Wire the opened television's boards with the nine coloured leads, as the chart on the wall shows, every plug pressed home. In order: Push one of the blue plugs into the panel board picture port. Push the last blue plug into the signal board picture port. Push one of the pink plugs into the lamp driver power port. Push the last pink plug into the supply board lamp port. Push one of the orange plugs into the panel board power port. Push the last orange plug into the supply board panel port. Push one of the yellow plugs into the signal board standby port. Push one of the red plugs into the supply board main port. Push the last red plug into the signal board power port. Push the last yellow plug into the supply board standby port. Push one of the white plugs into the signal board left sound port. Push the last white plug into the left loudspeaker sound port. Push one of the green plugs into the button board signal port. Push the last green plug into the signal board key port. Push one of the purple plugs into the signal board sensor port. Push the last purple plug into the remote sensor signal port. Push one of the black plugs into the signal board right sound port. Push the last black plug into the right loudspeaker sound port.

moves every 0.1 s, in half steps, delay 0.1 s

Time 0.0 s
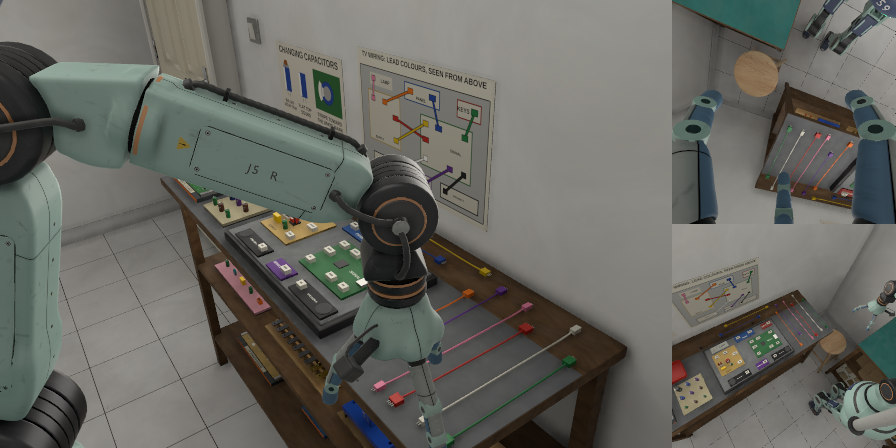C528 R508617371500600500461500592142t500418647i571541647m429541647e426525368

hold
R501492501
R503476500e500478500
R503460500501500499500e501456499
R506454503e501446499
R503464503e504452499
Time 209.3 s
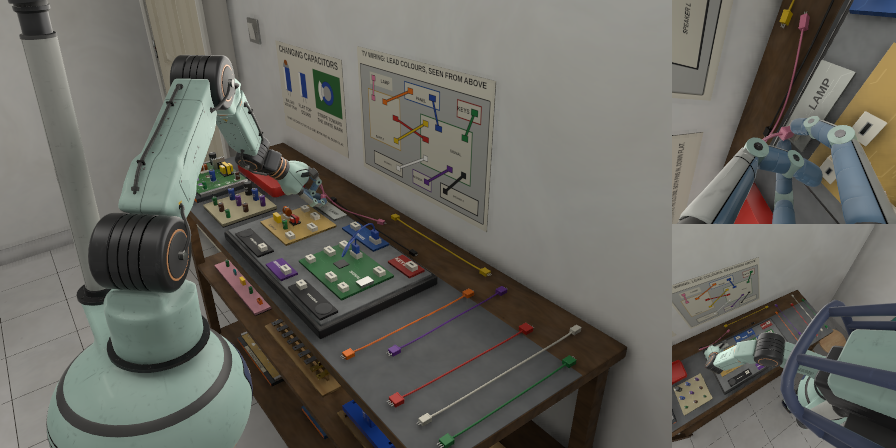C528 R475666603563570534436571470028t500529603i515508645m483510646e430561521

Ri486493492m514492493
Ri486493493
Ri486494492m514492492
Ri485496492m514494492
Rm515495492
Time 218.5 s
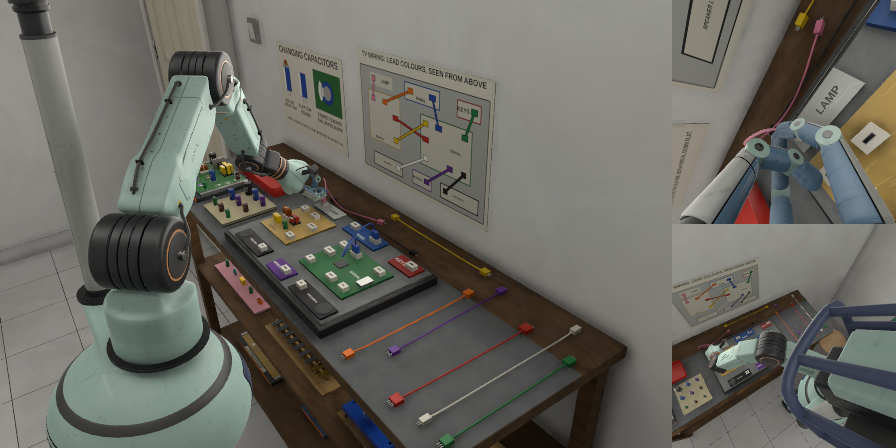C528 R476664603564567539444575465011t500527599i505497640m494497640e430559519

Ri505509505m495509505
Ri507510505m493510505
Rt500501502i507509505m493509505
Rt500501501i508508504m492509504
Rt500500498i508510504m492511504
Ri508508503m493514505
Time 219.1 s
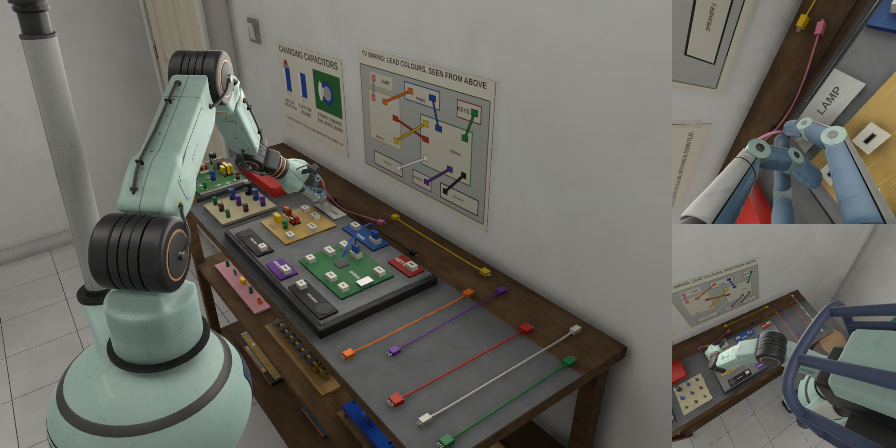C528 R476663603564566539444575465016t500528601i509503644m490503644e430559519

Rt500499498i504503501m493515505
Ri501499500m493515505
hold
Rt500500501i499498499m493515504
R500508500
Rt500501502
Rt500501502m493515504
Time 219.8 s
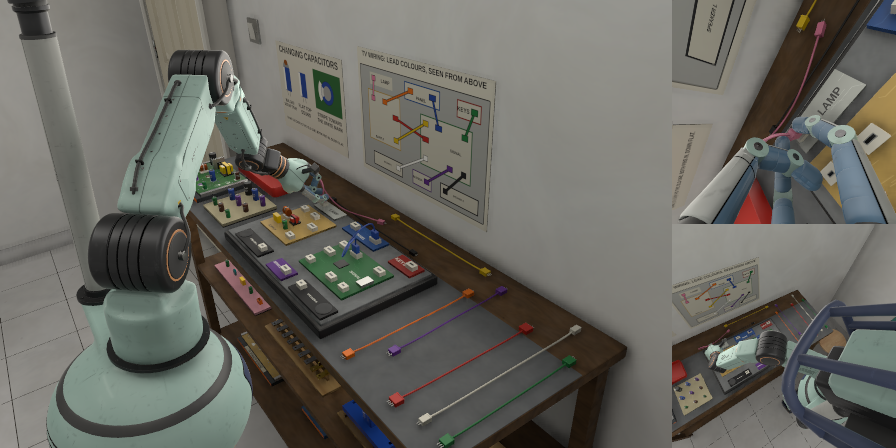C528 R476663603564566539444575465024t500527599i517510646m488505644e430559519

R499504498t500501503m491518505
R491488487498498501500m492519505
R486468471494496499500m492519504
R510454453480492490500m494507502
R539456442464486481500m500492499
R553466444454480477500m503488499
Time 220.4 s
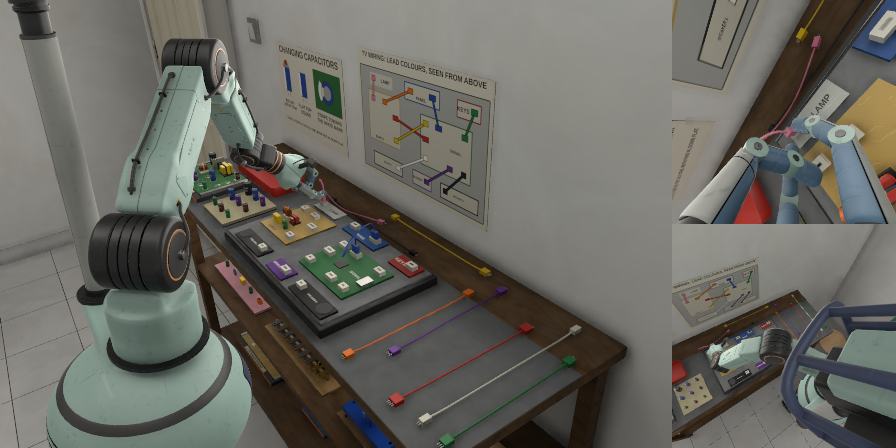C528 R476657597565567537447574458036t500528602i516510646m480523648e430551515

R559476452446478477500m504489498
R557480459443480479500
R555480463440478482500m502497499
R553486464441478486500
R551488465441478491500m501499500
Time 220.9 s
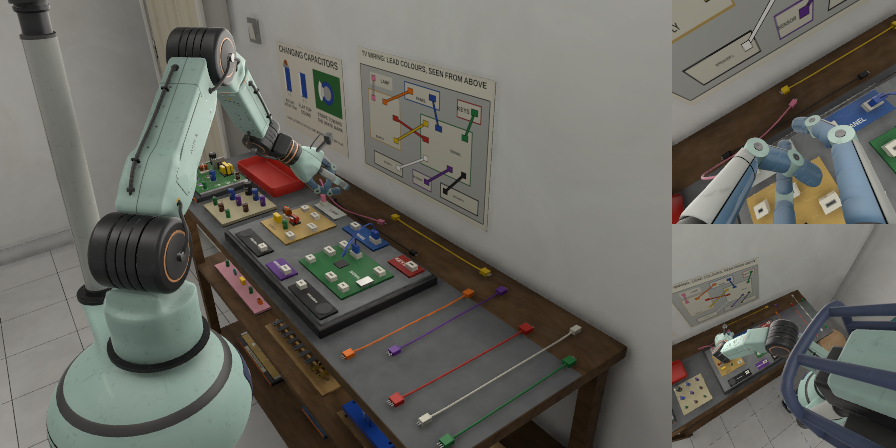C528 R491649584572567517473550418030t500529602i516510646m483511647e435547511

R551488468440478496500
R550488471441476501500
R552490470442476505500
R551490468441476508500
R553492467443476514500
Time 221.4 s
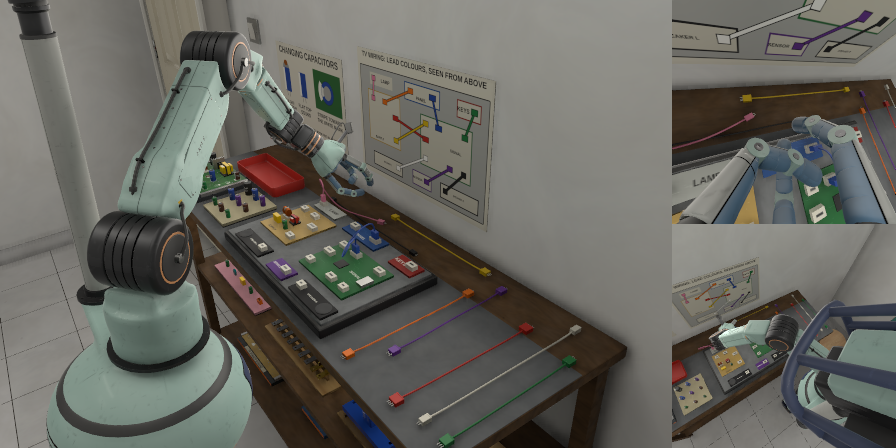C528 R506646574572569496495498400029t500528602i516510646m483510647e441550510

R553494467446476517500
R554500466448474520500
R557506463449474525500
R560512464452474530500
R559520465456472534500
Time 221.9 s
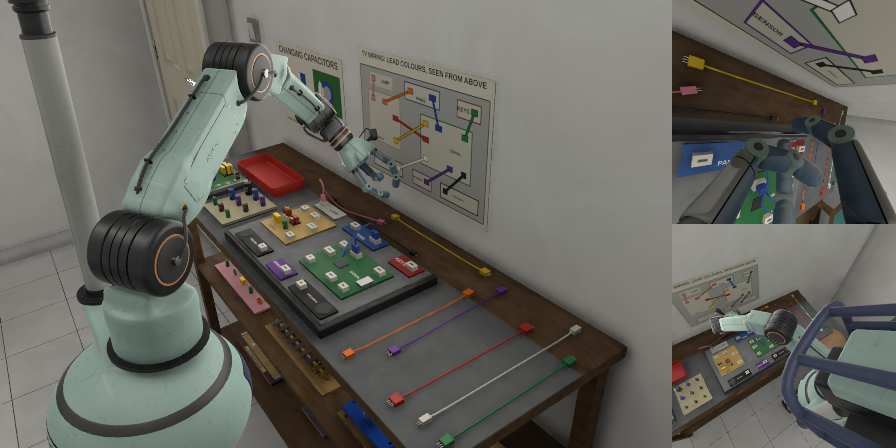C528 R519645565564573477520455413029t500528602i516510646m484510647e451556511

R553536464461472535500
R544550468465474533500
R528554480474480526500
R514550492485488516500
R505528496493494507500
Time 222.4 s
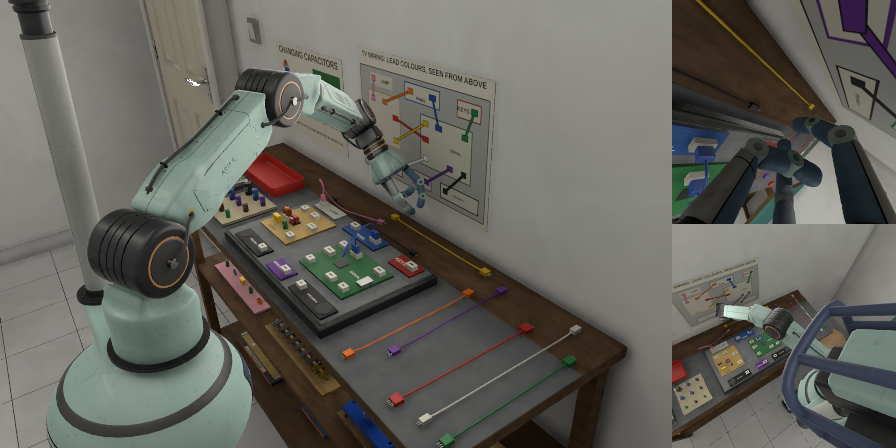C528 R532656555547579461557439444029t500529602i516510646m484510647e462569512

hold
hold
R500500500
hold
B500503500
B500509500
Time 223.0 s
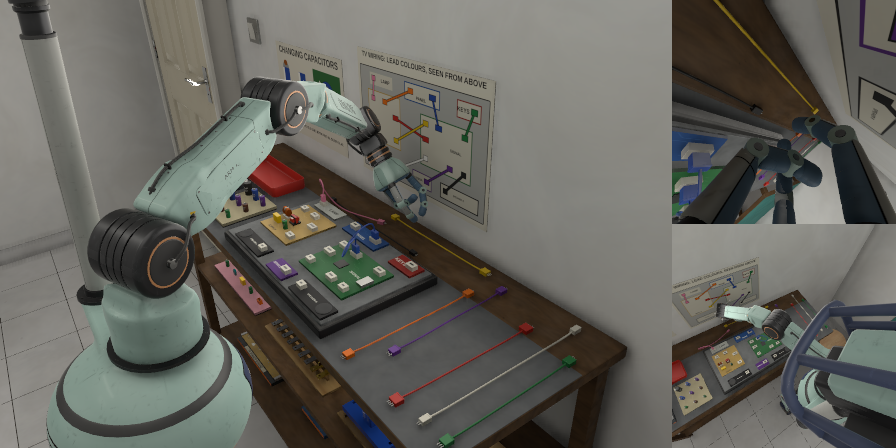C528 R533660555545580460560440447029t500529602i516510646m484510647e463573512

B500516500
B500522500
B500527500
B500530500
B500532500
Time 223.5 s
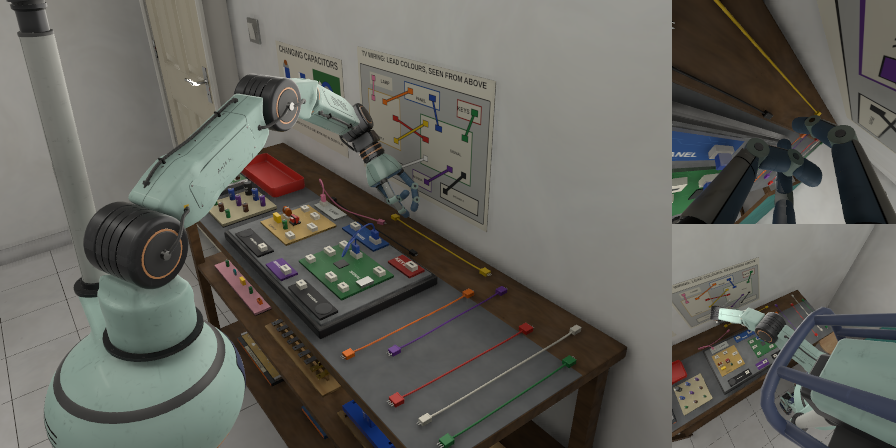C528 R528660562545580460560440447029t500528602i516510646m484510647e458573520

B500534499
B500534499
B500533500
B500530500
B500525500
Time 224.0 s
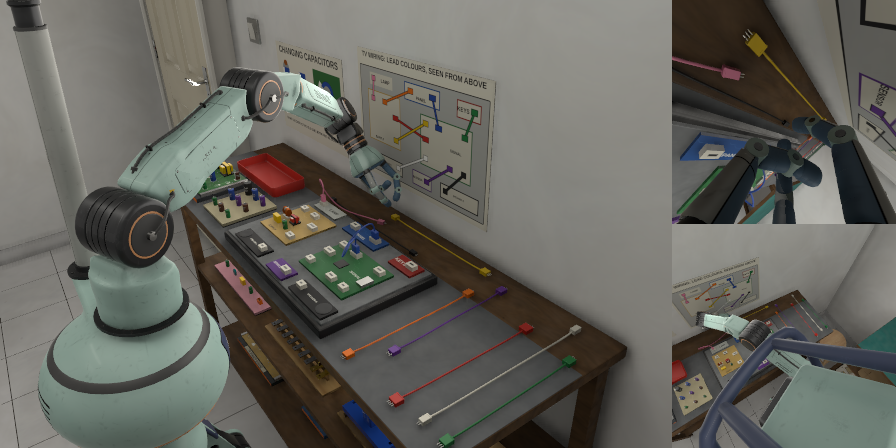C528 R518660578545580460560440447029t500528602i516510646m484510647e449573536

B501520500
B501515500
B500509500
hold
hold
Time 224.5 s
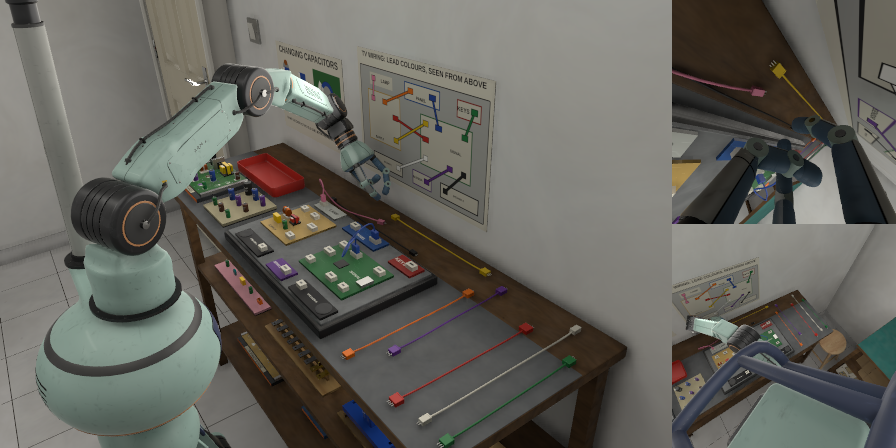C528 R513660587545580460560440447029t500529602i516510646m484510647e443573545

hold
hold
hold
hold
hold
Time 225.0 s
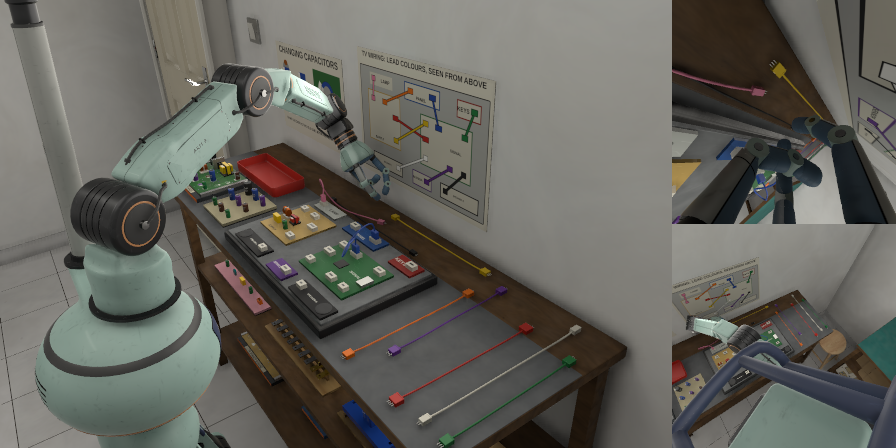C528 R513660587545580460560440447029t500528602i516510646m484510647e443573545

hold
hold
R497522507500496500500
R495546511500492500500
R497564512500488500500
R497566510500486500500
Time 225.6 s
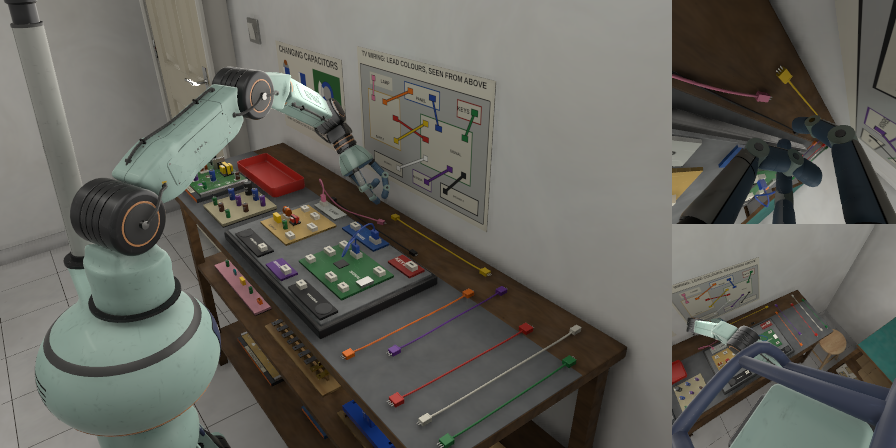C528 R512665588546580461561440449029t500528602i516510646m484510647e443575546

R496562505500488500500
R498548504
R498536501502496499500
R500524500
R500514500
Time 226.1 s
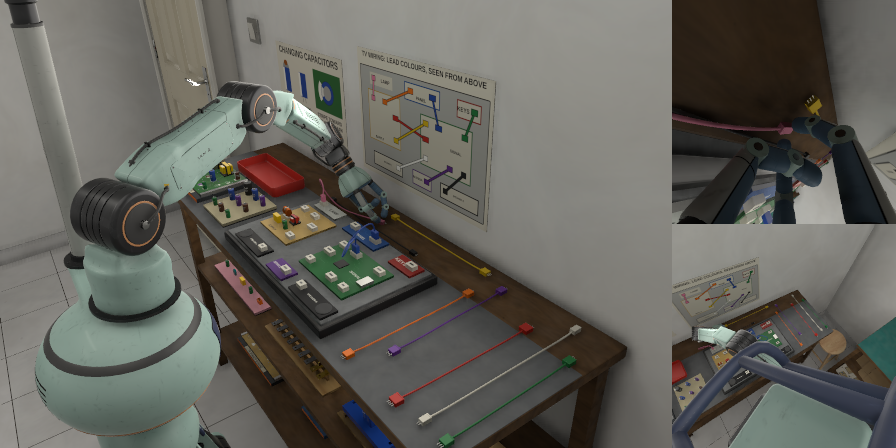C528 R512679589550580465565439455029t500528602i516510646m484510647e443583548

hold
Rm500499500
R502502499i500499501m500498500
Ri494495500m506495500
Ri492494498m509493497
hold
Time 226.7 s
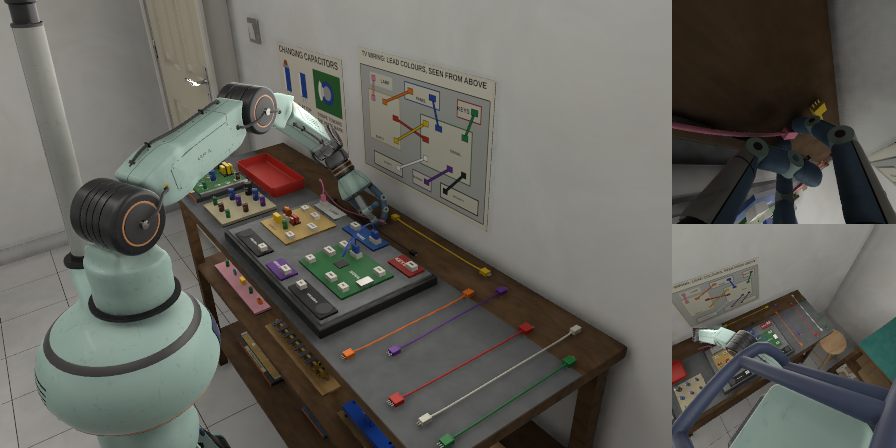C528 R512681590550580466565439455028t500528602i516510647m484510647e444584548

Ri494495498m507494497
Ri497496499m501497499
Ri499496499m500497500
Ri500496499m499497500
hold
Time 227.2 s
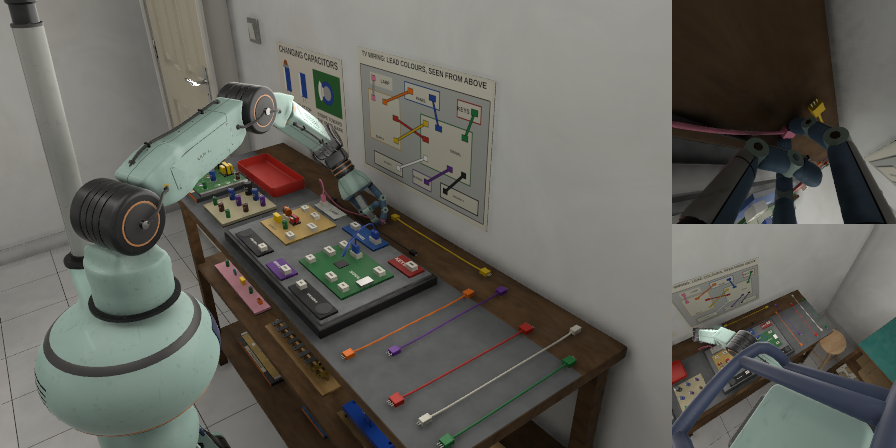C528 R512680590550579466565439455023t500529602i513508647m487508647e444583548

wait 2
R500502500
R500500500
hold
Rm501497499
Rm504496498
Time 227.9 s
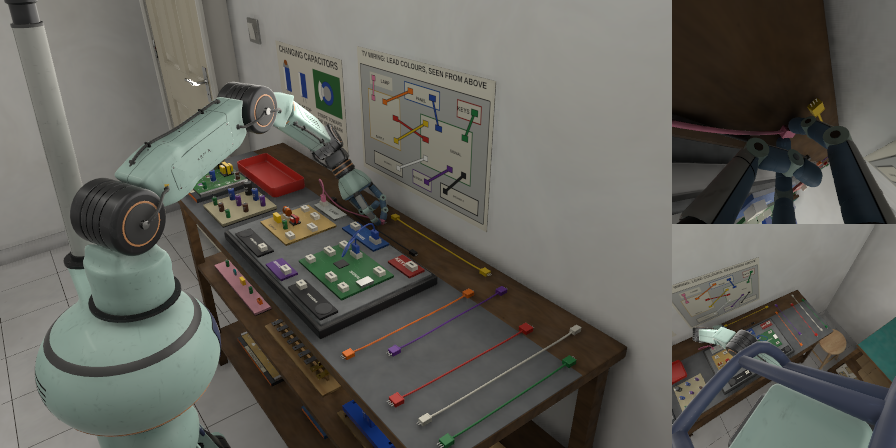C528 R512680589550580466565439455023t500529602i514507647m487507647e444583548

R500500500i499498499m505495498
Ri496499500m504498500
Ri486493492m514493492
Ri485494492
Ri487494492
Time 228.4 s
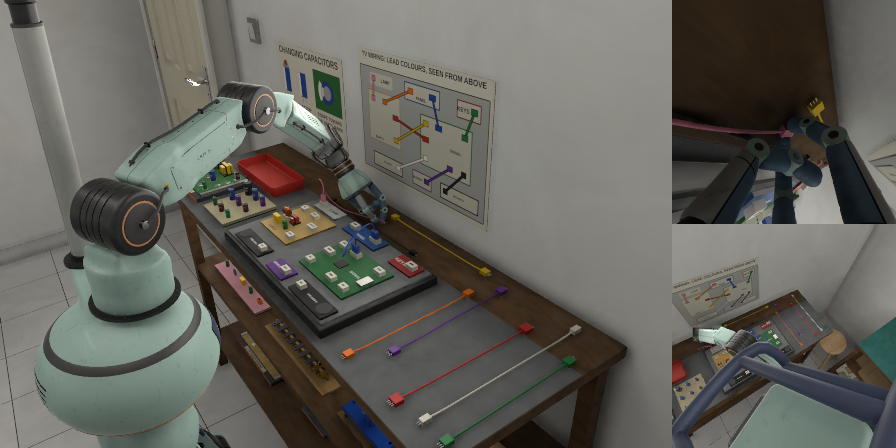C528 R512680589550580466565439455020t500528602i512505646m489505646e444583548

Ri488497494m512495493
Rt500500498m512496493
hold
hold
hold
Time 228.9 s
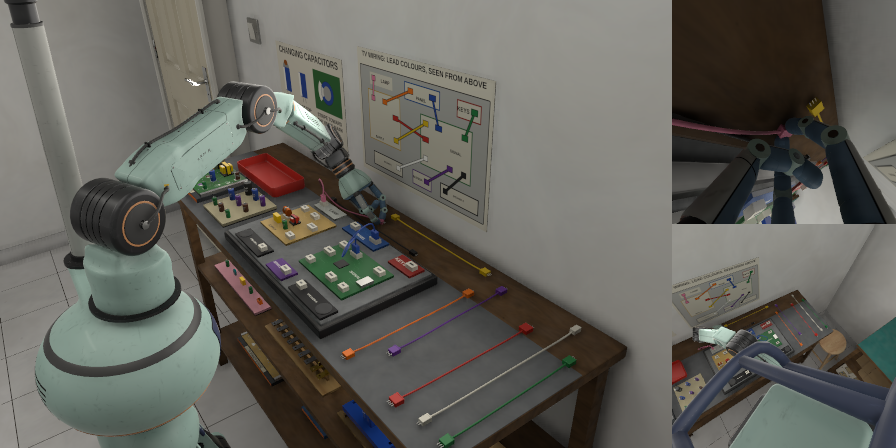C528 R512680589550580466565439455019t500528601i512504646m489503645e444583548

Rt500500501
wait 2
R499480498
R497456500503502498500
R497438500514512485500
R494432499523524474500
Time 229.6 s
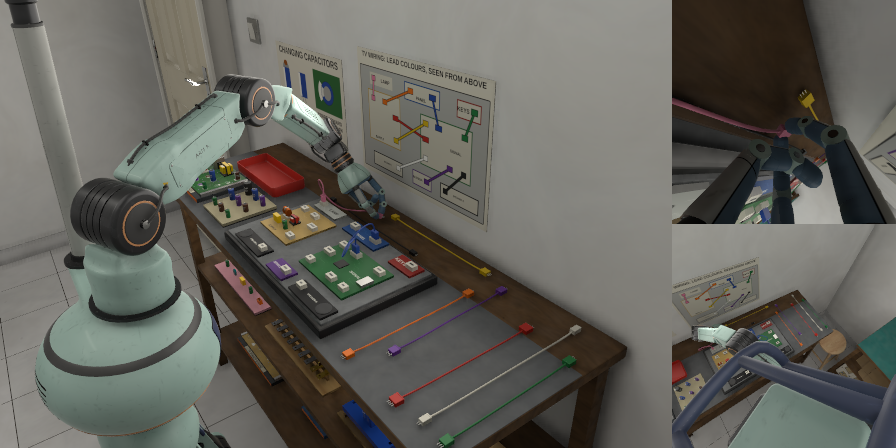C528 R512674589551579467563439452019t500528601i512503645m489502645e443579547

R491430501530530466500
R490434503535530463500
R487438499540530463500
R483444497544528465500
R480448500545526467500
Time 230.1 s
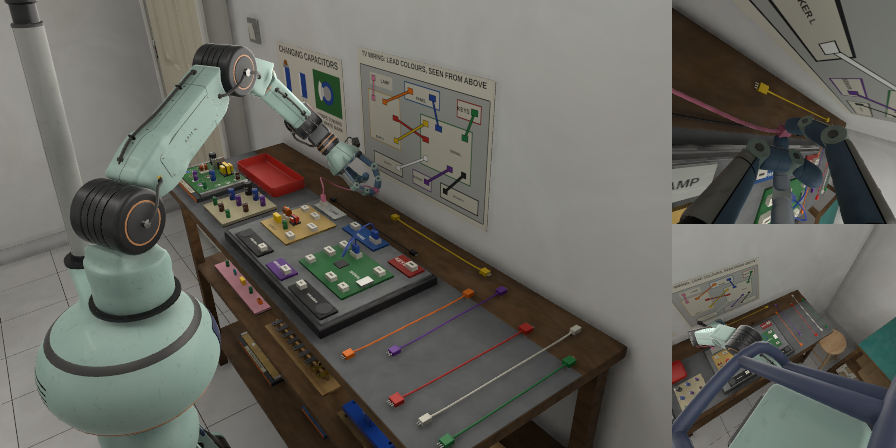C528 R510655590568569476526446420019t500529601i512503645m489502644e436561543

R480450502548524470500
R475456503548520475500
R470462502551518478500
R461470504553516484500
R455480506553514488500
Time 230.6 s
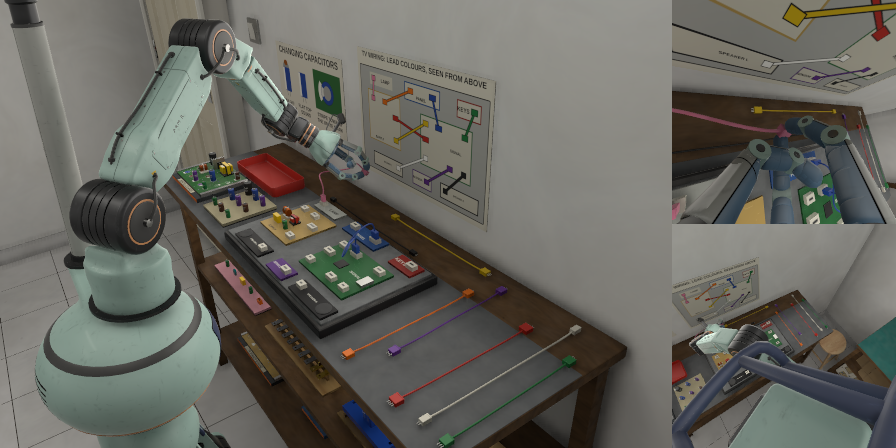C528 R503643591580559491499486401019t500528601i512503645m489502644e429548538

R453490507553512491500
R453498507551512495500
R452506505552512500500
R449510505552510504500
R449514505553510508500
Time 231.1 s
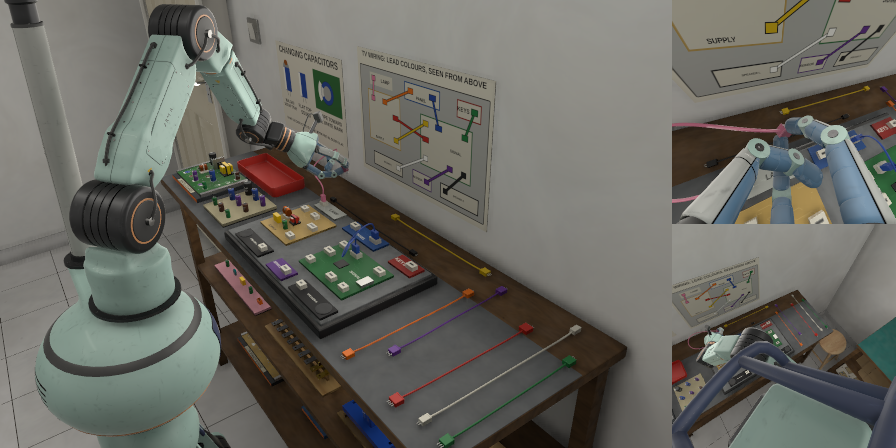C528 R489641593583554511488536408019t500529601i512503645m489502644e422540534

R450516506554510513500
R452520505552510517500
R453522507550510521500
R452530505549512524500
R454538504546512526500
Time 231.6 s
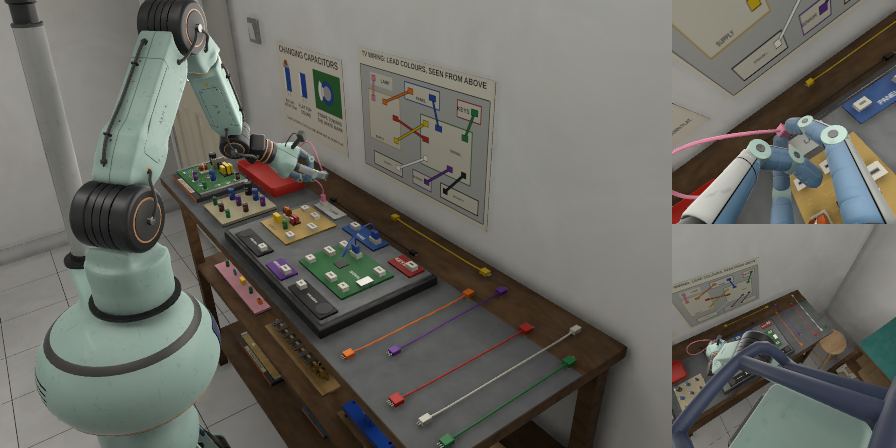C528 R477646595578556529474570434019t500528601i512503645m489502644e418537533

R460546507540514528500
R471548504533514525500
R484546502521510519500
R494540502509506513500
R498524501
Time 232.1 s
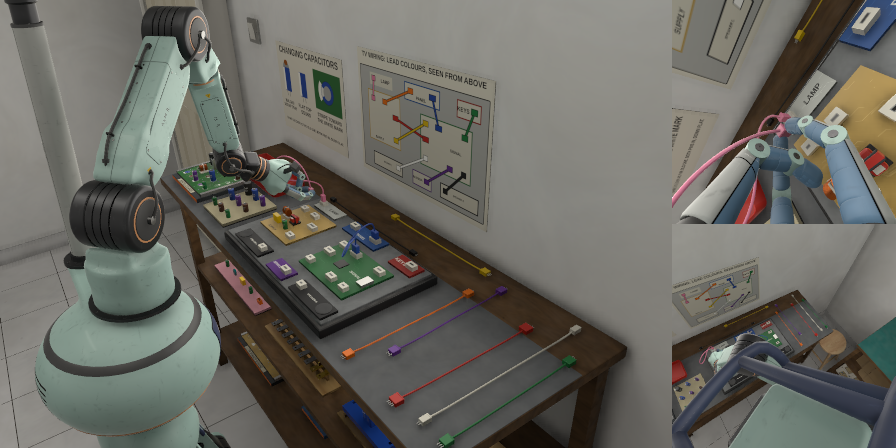C528 R467659596569561539450579465019t500529601i512503645m489502644e417541537

R499508498501500502500
R499500498
hold
hold
hold
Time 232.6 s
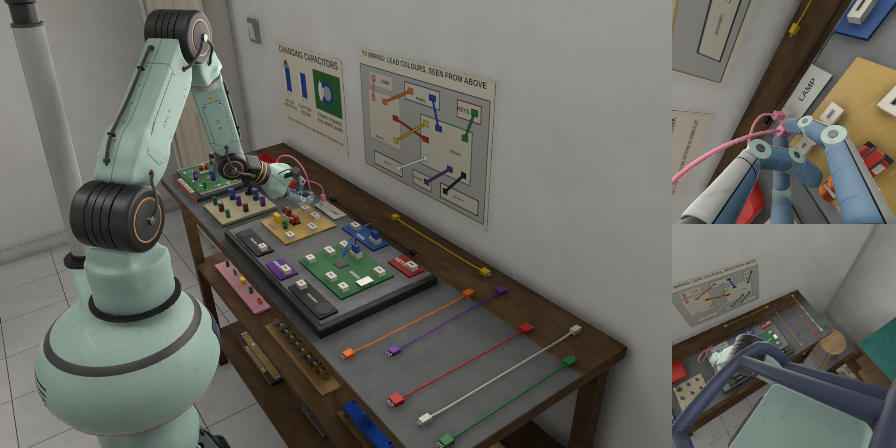C528 R467661596568562540449579466019t500528601i512503645m489502644e418543538

hold
hold
hold
R490504497497500500500
R479506495493498497500
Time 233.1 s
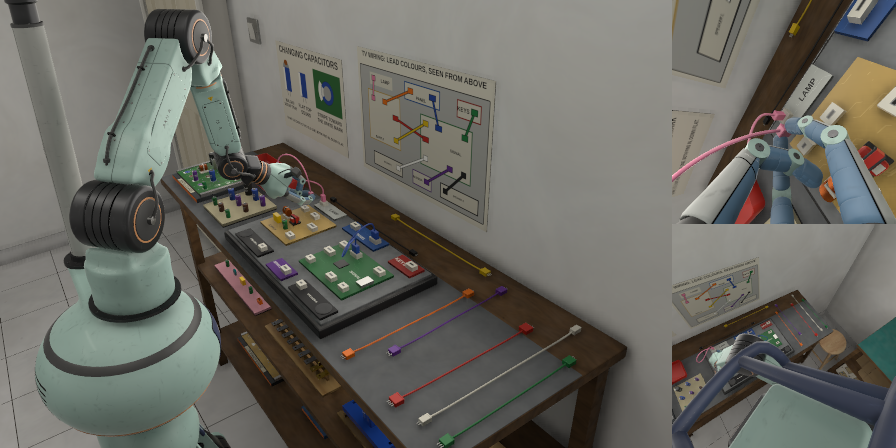C528 R467661596568562539449579465019t500529601i512503645m489502644e418542538

R476508495492496496500
R479508495495496496500
R488504497496498498500
hold
R500500500
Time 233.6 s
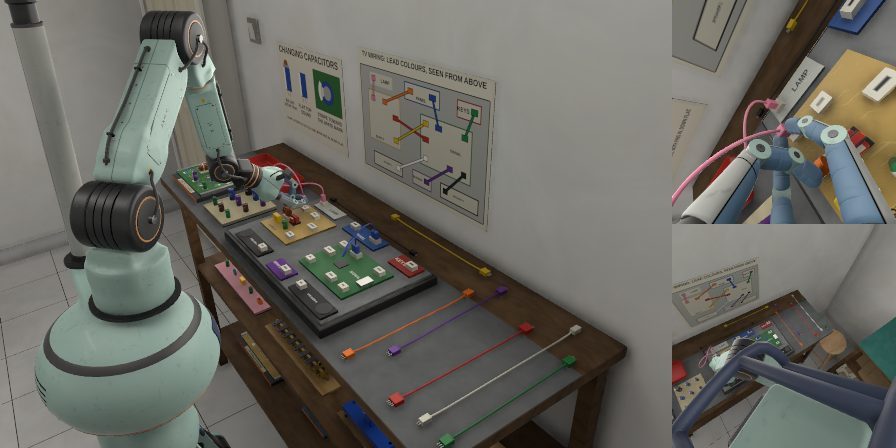C528 R462663595569562538452578460019t500528601i512503645m489502644e415543539

hold
hold
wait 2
R497500500
R497502500500500503500
hold
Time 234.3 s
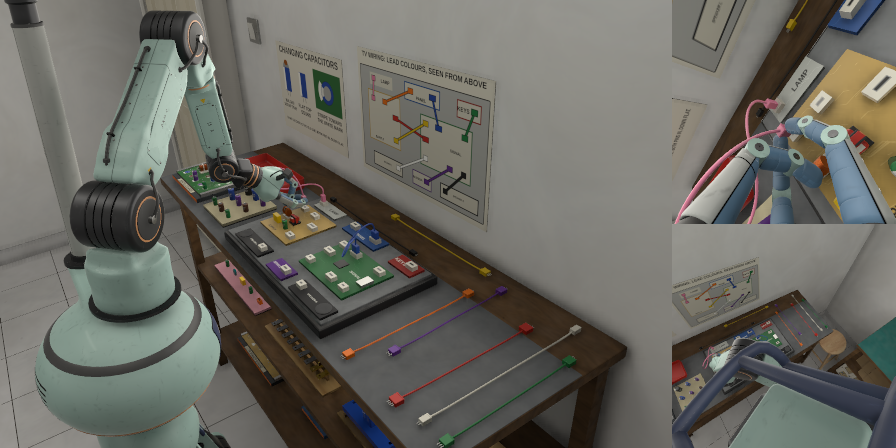C528 R462663595569562538452578460019t500528601i512503645m489502644e415543539

R500504503
R500508503
R501510504
R502508506
R502508506
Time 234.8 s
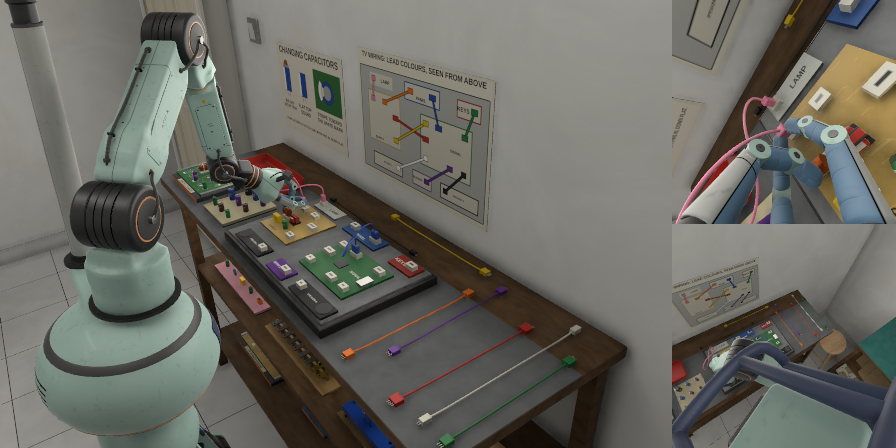C528 R461664596568563538451577460019t500529601i512503645m489502644e415544540

R501508504
R501508502
R500510500t500499499
R499510498t500498499
R499510498t500498498
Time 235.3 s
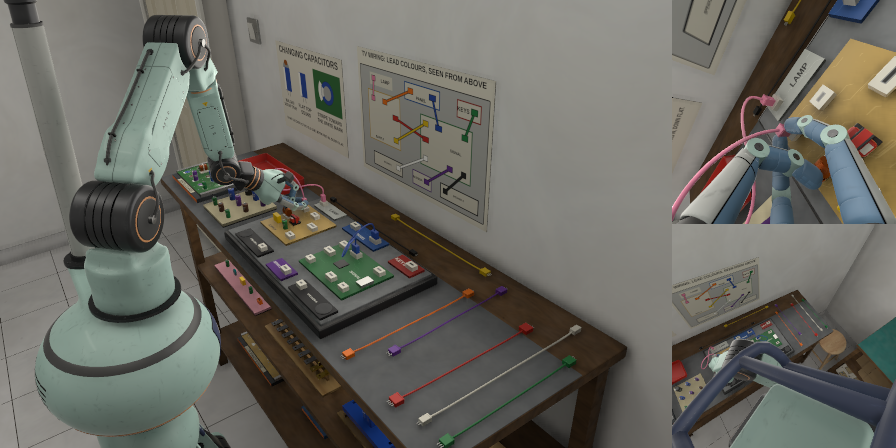C528 R462666597568563538451577460018t500528600i512502645m490501644e415546541

Rt500497499i488500495m511501495
Rt500497500
Rt500498497m511502496
hold
hold
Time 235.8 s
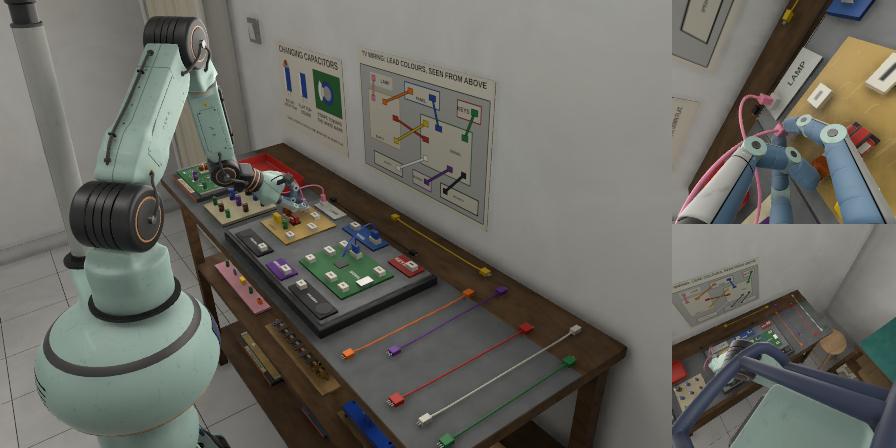C528 R461667596568563538451577460015t500524598i513501644m490499643e415546542

hold
hold
R501508502
R503512500
R503514500
R503514500
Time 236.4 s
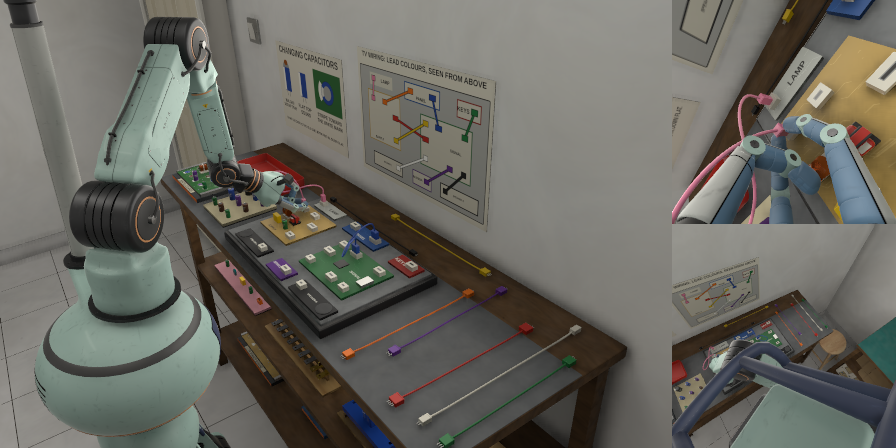C528 R461667596568563538451577460015t500524595i513500644m490498643e415547542

R503514500t500503503
R504516502t500504501
Rt500505500
Rt500505500
Rt500505502
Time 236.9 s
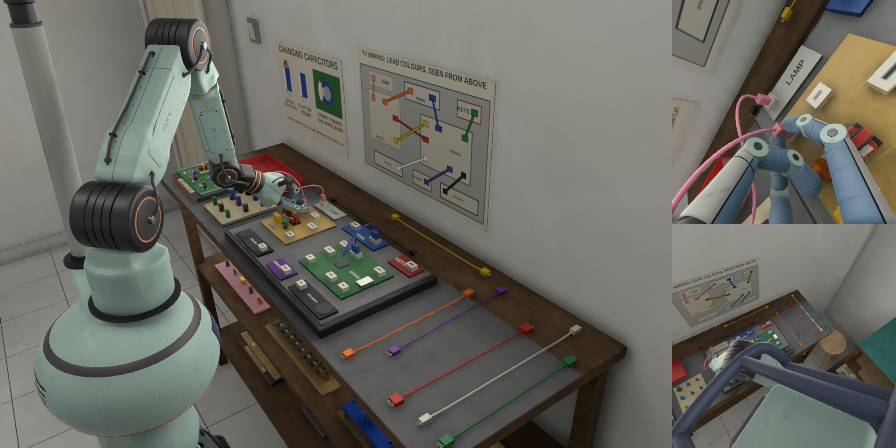C528 R462668597568563538450577460015t500525593i512501644m490498643e416547542

Rt500504505
Rt500503510
hold
hold
hold
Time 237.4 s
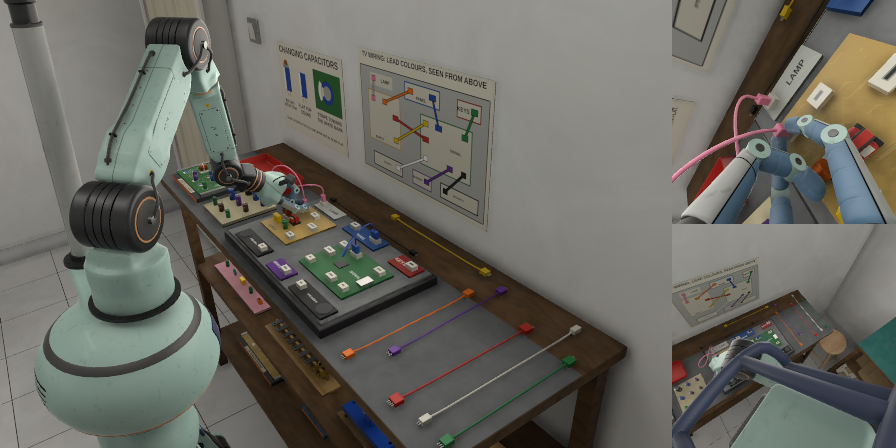C528 R462668597567565537449576459018t500528592i513502645m490499643e416547542

hold
hold
hold
hold
R500516497499500498500
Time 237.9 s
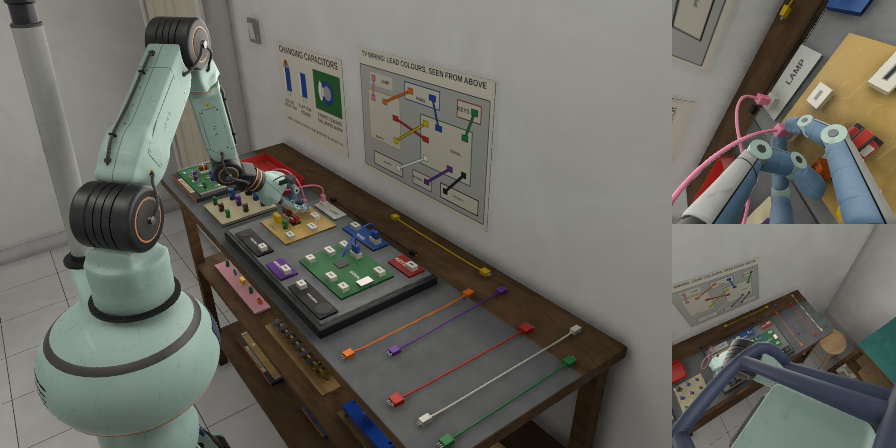C528 R462668597566565537449576459018t500528593i513502645m490499643e416546542

R502516499495500504500
R502514499495500506500
R502512499495500506500
R503512500495500506500
R503510500496498508500t500497508
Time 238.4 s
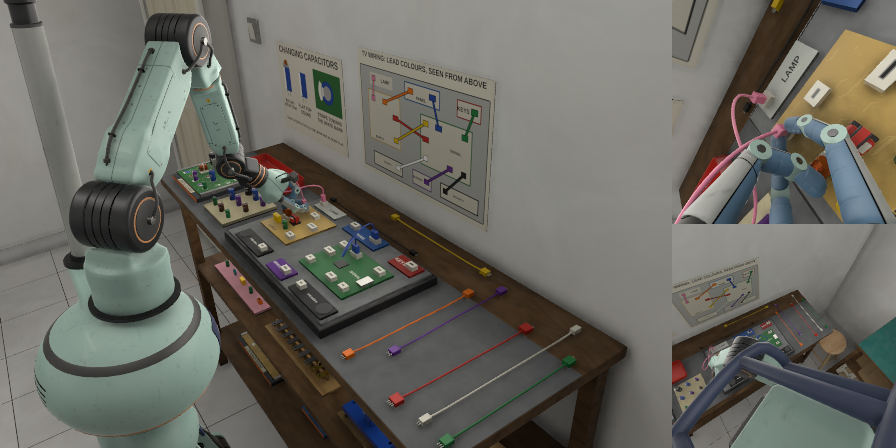C528 R462668597561572533443569456019t500530595i513501645m490498643e417545540

Rt500494511
Rt500493505
Rt500493505i488502496
Rt500494504
Rt500497499
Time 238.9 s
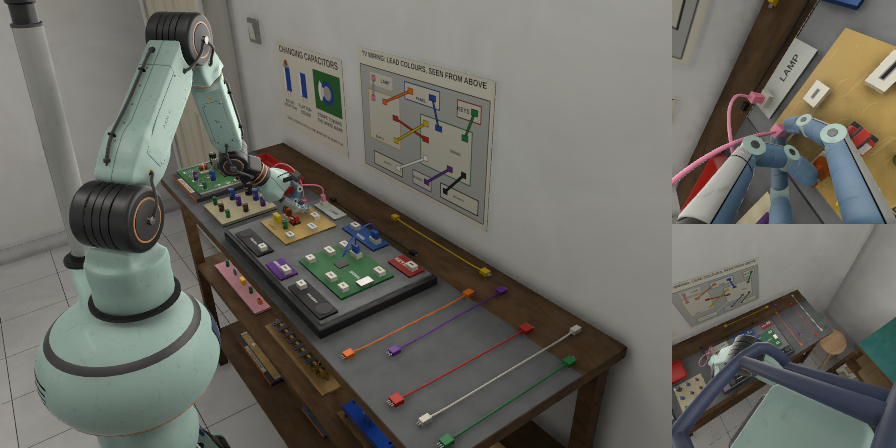C528 R462669597559574533441567454015t500523601i513500644m490497642e418544539

hold
R500508500498500501500
hold
R503508500496500505500
R503510500496500508500
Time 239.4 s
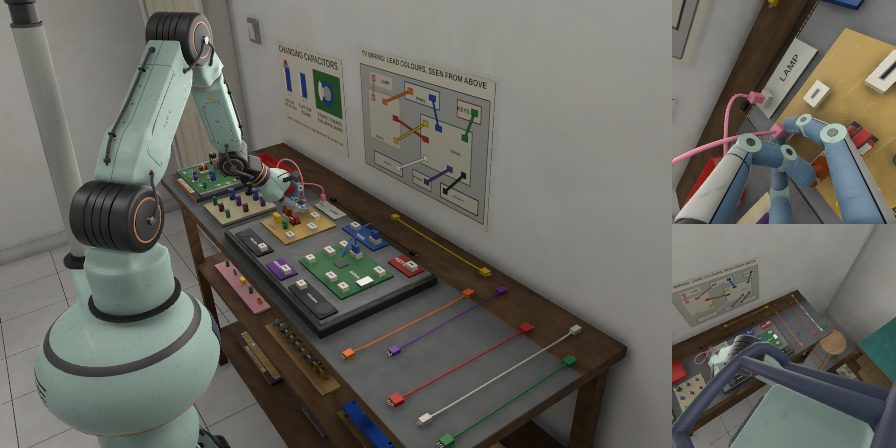C528 R462669597559574532441566454013t500520600i513500644m490497642e418544539

R503512500494500509500
R503512500496500508500
hold
R503508500498500504500
R503498500
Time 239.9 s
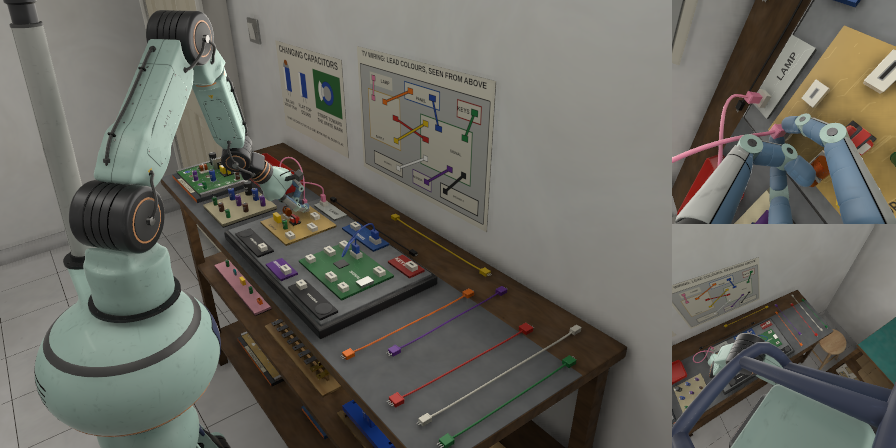C528 R462669597555578530438562452013t500520600i513499643m490496642e419543538

R502492499
R500496500500500500500
hold
hold
hold
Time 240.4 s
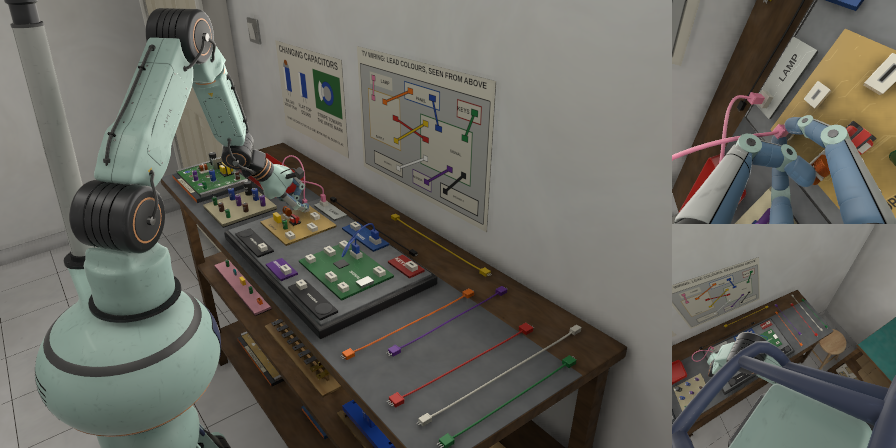C528 R462668597554579530437561452013t500520600i513503645m490499643e419542537

Rt500507500i503503500m496503500
Ri506504499m494504499
Ri506504499m494504499
R500500500t500502498i506504499m494504499
Ri505504501m493506502
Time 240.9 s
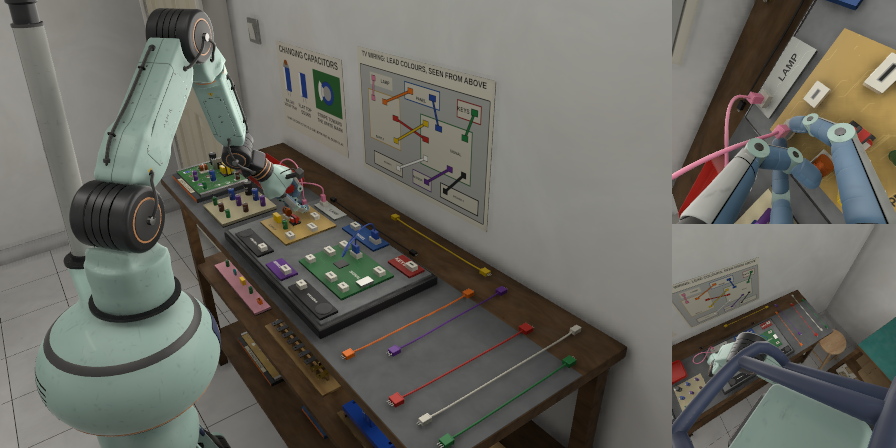C528 R462668597554579530437561452025t500527600i517506644m485503642e419542537

Ri501503502m496506503
Rm499505504
Rt500500501i498501502m501503503
hold
Rt500501502i499501500m501501500
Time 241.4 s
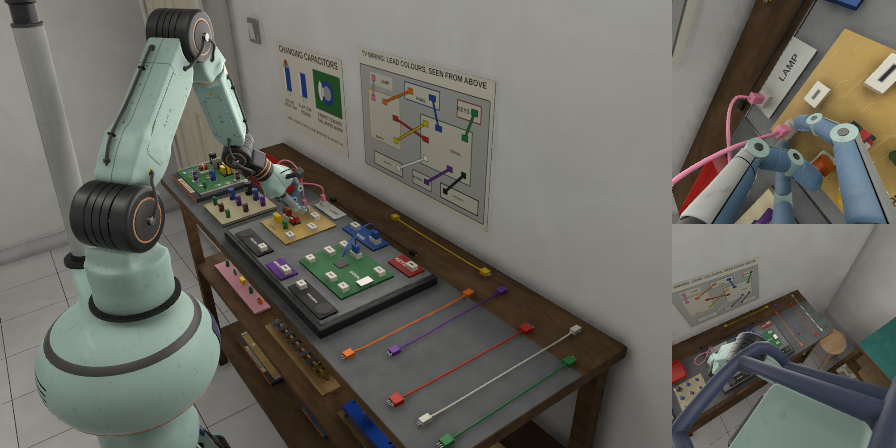C528 R462668597554579530437561452031t500527599i519510647m481510647e419542537

Rt500501502m501501500
Rt500501502
R500498500t500500502
R502488499504502499500
R504476499510504500500t500500501
R506470498512506499500
R505472496512506499500
R502484499
